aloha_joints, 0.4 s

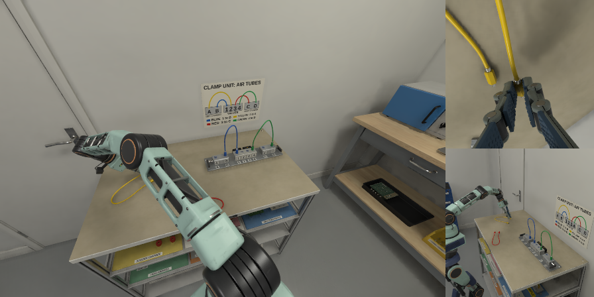R joints -1 70 34 49 -63 81 -62, 704 21 933, 7 -50 -86, 99 12 1, 12. Torso joints 405. Base. Head -40 39. Camera -14 80 1553, 60 -50 -63, -64 -77 0
[-0.016, 1.223, 0.586, 0.852, -1.098, 1.415, -1.079, 0.09, 0.405, 0.000, 0.000, 0.000, -0.697, 0.676]

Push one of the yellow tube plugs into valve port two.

[-0.017, 1.207, 0.587, 0.845, -1.089, 1.434, -1.093, 0.00, 0.405, 0.000, 0.000, 0.000, -0.697, 0.676]
